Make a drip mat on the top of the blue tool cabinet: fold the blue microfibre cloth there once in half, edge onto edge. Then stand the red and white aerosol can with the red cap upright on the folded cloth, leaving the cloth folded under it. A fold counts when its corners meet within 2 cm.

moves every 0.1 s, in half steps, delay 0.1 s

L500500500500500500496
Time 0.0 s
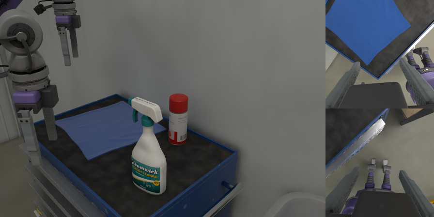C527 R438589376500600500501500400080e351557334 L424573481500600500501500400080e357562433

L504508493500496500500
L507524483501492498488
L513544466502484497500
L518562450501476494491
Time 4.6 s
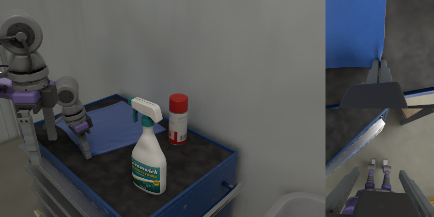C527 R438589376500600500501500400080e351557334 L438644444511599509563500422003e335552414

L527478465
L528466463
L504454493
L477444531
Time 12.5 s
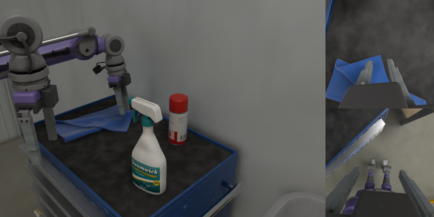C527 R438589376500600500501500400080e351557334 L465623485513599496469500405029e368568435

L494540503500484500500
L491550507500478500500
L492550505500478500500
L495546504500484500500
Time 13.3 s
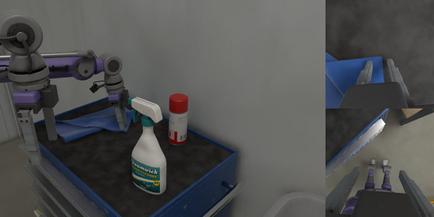C527 R438589376500600500501500400080e351557334 L463640486514599499488500401029e366567433

L500516500
hold
hold
hold
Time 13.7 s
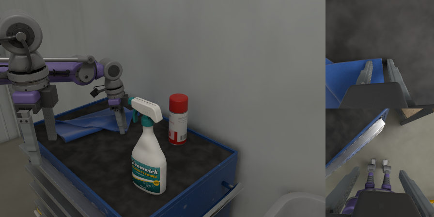C527 R438589376500600500501500400080e351557334 L463644486514599499488500401029e366567434

L501504503498498499493
L500504507498498499486
L501504510
L502504508499500502492
L503504511
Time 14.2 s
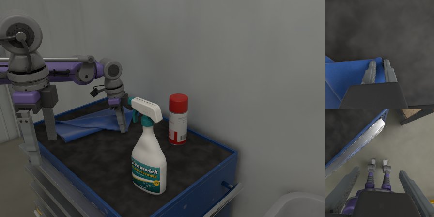C527 R438589376500600500501500400080e351557334 L463644487514599499489500401015e366567434

L504504509500502500503
hold
L501504503
L501504503500500500495
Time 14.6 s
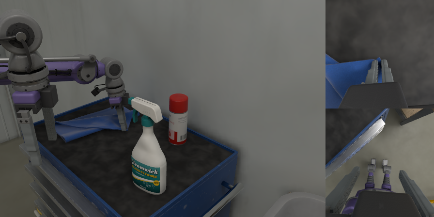C527 R438589376500600500501500400080e351557334 L463644489514599498488500401007e367568435

hold
hold
hold
L500502500500498500500
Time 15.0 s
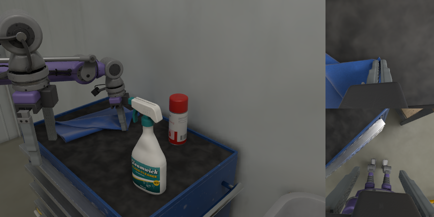C527 R438589376500600500501500400080e351557334 L463644489514599499488500401003e367568435

L499490506500494500500
L496474514500492500500
L493452524500486500500
L491436532500478500500
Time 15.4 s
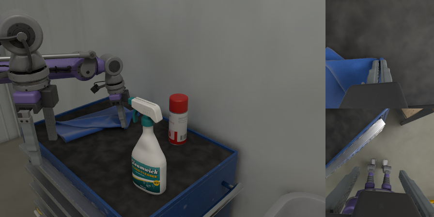C527 R439589376500600500501500400080e351557334 L462640491514599499493500400003e367568435

L488432540498476499500
L487436546497474498500
L486444552494472494500
L485452554491472492500
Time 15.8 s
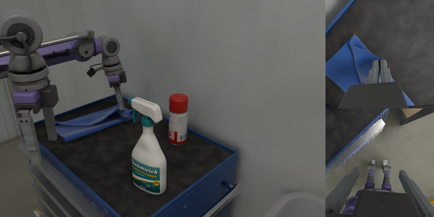C527 R438589376500600500501500400080e351557334 L460625500515599500512498401003e367569439

L484460555489472491500
L485466554491474492500
L487474541493480496500
L491482527495488497500
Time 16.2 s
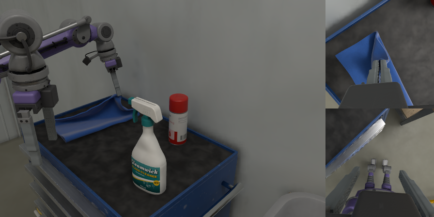C527 R438589376500600500501500400080e351557334 L456617512521598496531490406003e367572446

L496492514
L501498503500498500500
L501500498500498500500
hold
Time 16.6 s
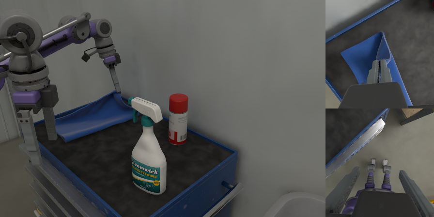C527 R438589376500600500501500400080e351557334 L455615514522598496535488407003e368575449

hold
L498502508497496498500
L495504516493494496500
L491508527486488492500
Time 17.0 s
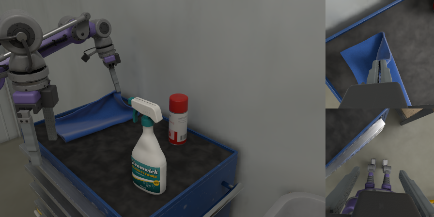C527 R438589376500600500501500400080e351557334 L455615515523597494537486408003e367575449

L488510537480482486500
L485512542477480484500
L485514545474480485500
L489522547474480485500
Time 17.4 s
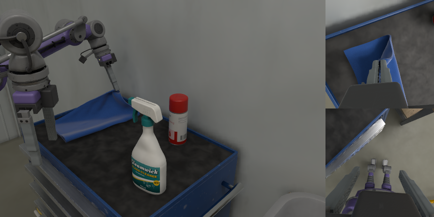C527 R438589376500600500501500400080e351557334 L452618523534593484546469417003e365577455

L490530548477480484500
L494544550479482485500
L497560552479486485500
L498564543484490488500
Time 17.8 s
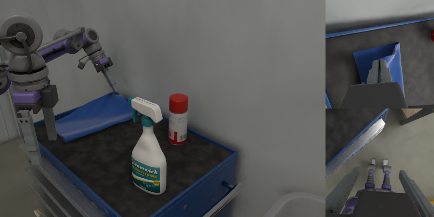C527 R438589376500600500501500400080e351557334 L450626534547584474552450431003e363582463

L499558530491494492500
L498548515495496497500
L496540507
L497528505
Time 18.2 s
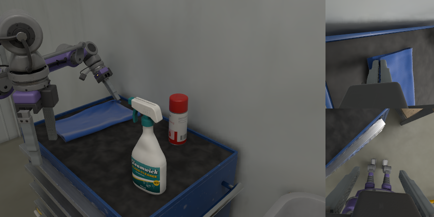C527 R438589376500600500501500400080e351557334 L450638540553580471552442437003e363587469

hold
L500502500
hold
hold
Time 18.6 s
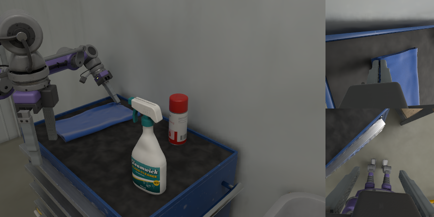C527 R438589376500600500501500400080e351557334 L450640540553580471552442437003e363587469

L500500500500500500517
hold
hold
hold
hold
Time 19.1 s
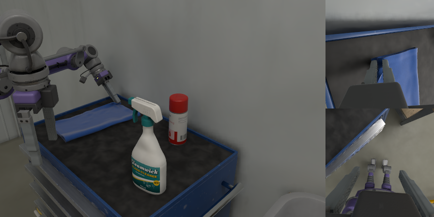C527 R438589376500600500501500400080e351557334 L450640540553580471552443437018e363587469

hold
L499496502
L491486511
L485472517500500500505
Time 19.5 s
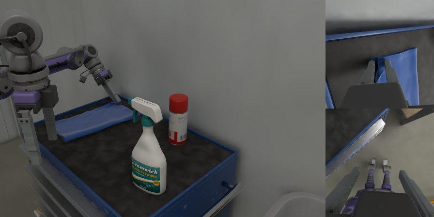C527 R438589376500600500501500400080e351557334 L449640540553580471552443437020e363587469

L490448513
L501432498503500499513
L518432473506502497500
L533442452511504493507
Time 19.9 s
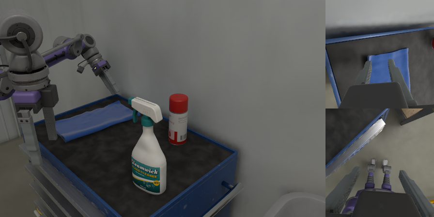C527 R438589376500600500501500400080e351557334 L448628542553580472551443436033e362589471

L543464435519506488500
L549486424525506485507
L551494417528508484500
L552496415529508482506
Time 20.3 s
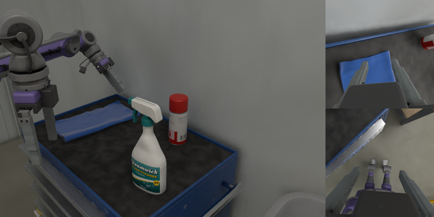C527 R438589376500600500501500400080e352557334 L458621527559578482543450425047e361575457

L553498418529508482500
L553498418528508484507
L552498415528508484500
L552500415529508482506
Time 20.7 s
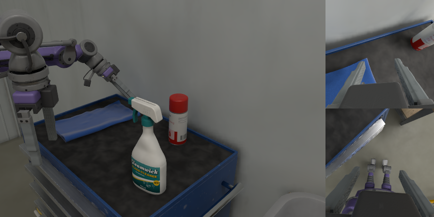C527 R438589376500600500501500400080e352557334 L470621508568573494533463413060e356563439

L554502416529508482500
L554502416528508484506
L552504415528508484500
L551504417526508483506
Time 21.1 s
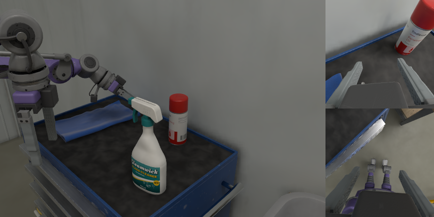C527 R438589376500600500501500400080e352557334 L483621490577564505523480405072e353559428

L549504420526506483500
L545504427525506485500
L534502441519506488500
L522502462511504493500
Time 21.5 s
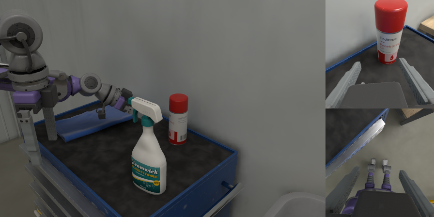C527 R438589376500600500501500400080e352557334 L493622473584552513517497401078e352557422

L510500483
L503500495
hold
hold
L517508503
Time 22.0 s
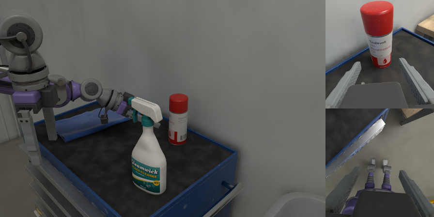C527 R438589376500600500501500400080e351557334 L495622469585550513516500401078e352557421

L535516504
L554520504
L564520505
L569518508
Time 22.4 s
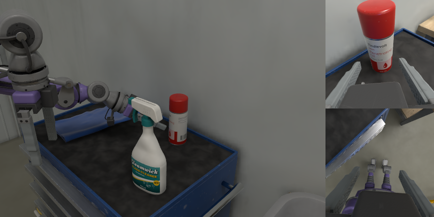C527 R438589376500600500501500400080e351557334 L502625470585550513516500401078e358560424

L566512511
L555508509501500498500
L543506506
L522504502
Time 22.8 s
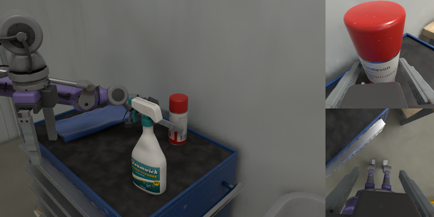C527 R439589376500600500501500400080e351557334 L516628472585550514516500401078e370568428

L507500500
hold
L500500500500500500460
L500500500500500500460
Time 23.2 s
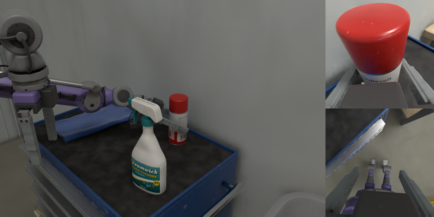C527 R438589376500600500501500400080e351557334 L519628472586550514516500401078e372570428

L500500500500500500460
L500500500500500500460
L500500500500500500490
L500500500500500500490
L500500500500500500490
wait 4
L494482503
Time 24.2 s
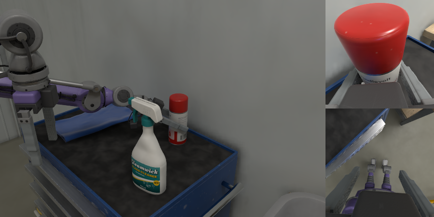C527 R438589376500600500501500400080e351557334 L519628472586550514516500401065e372570428

L488462505
L485454505
L486456504
L492474502
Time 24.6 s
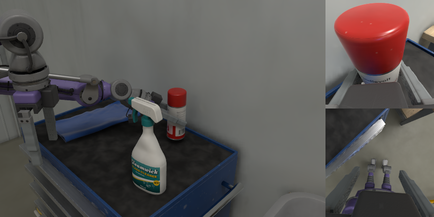C527 R438589376500600500501500400080e352557334 L517622473586550514516500401065e369568428

L497492501
hold
hold
L482498508
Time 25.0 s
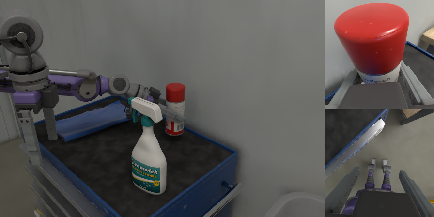C527 R439589376500600500501500400080e351557334 L517619474586550514516500401065e368567427

L460498516
L435498527
L418498533
L406496538
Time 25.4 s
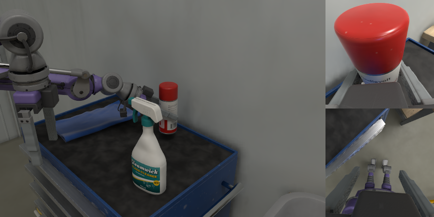C527 R439589376500600500501500400080e351557334 L508619477586550514516500401065e363563427

L402498540
L401498542
L402498540
L402498540
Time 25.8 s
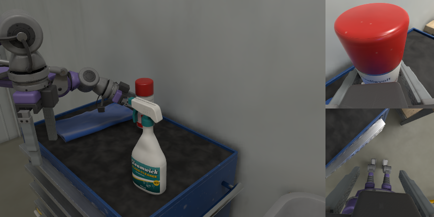C527 R438589376500600500501500400080e352557334 L487619485586549513516500401065e350557424

L402498540
L402500540
L402500540
L401498542
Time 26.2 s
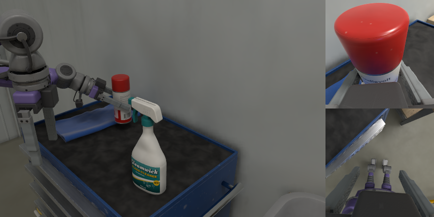C527 R438589376500600500501500400080e352557334 L465618494586549513516500401065e340554419

L403498543
L408500539
L418506533
L445522523501500503500
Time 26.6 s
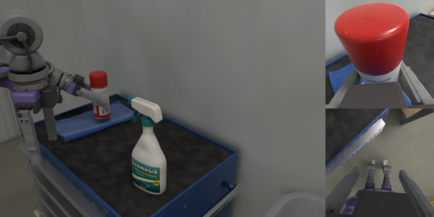C527 R438589376500600500501500400080e352557334 L444618502586549513515500401065e334552414

L474538513
L492538505
L499528502
hold
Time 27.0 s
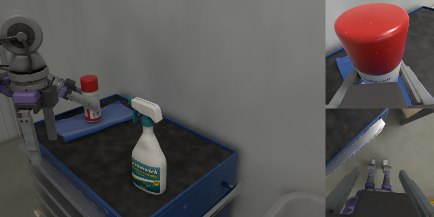C527 R439589376500600500501500400080e351557334 L436625506586550513515500401065e335552416

L498502499
hold
hold
L502502501500500500515
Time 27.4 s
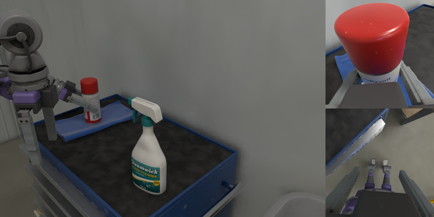C527 R438589376500600500501500400080e351557334 L436626505585550514515500401065e336553417

hold
hold
hold
L498500499
L485494498499500502500
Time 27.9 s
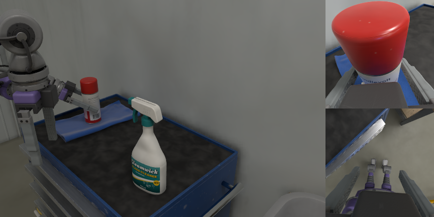C527 R438589376500600500501500400080e351557334 L436627506586550514515500401080e336553417

L470486496498500503500
L453478493499500506500
L442472492499500509500
L439468494498500511500
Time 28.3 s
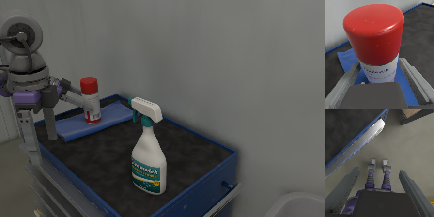C527 R438589376500600500501500400080e351557334 L430624505584552513515500401080e333552412

L438464499498500511500
L443454515497500517500
L448444530496500526500
L453440537495500527500
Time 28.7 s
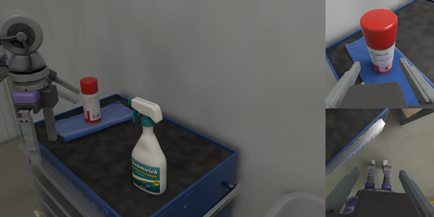C527 R438589376500600500501500400080e352557334 L416615505578561512516500401080e329552404

L455442536496500526500
L467454529498500520500
L478470517497500512500
L489486510499500506500
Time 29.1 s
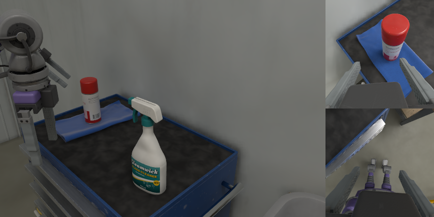C527 R438589376500600500501500400080e351557334 L406603512566575510515500401080e331552407

hold
hold
hold
hold
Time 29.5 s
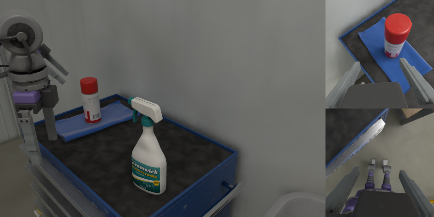C527 R438589376500600500501500400080e351557334 L405601513563577510515500401080e332552409

hold
hold
hold
hold
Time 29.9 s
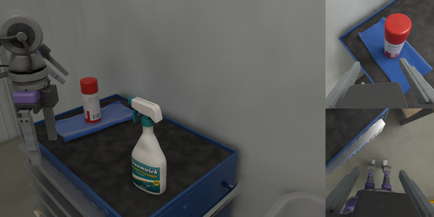C527 R438589376500600500501500400080e351557334 L405601513564577510515500401080e332552409

hold
hold
hold
hold
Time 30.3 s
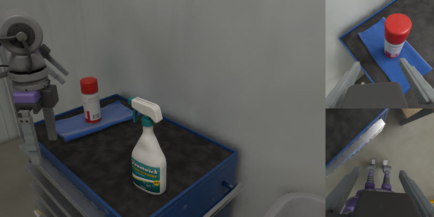C527 R438589376500600500501500400080e351557334 L405601513564577510515500401080e332552409

done
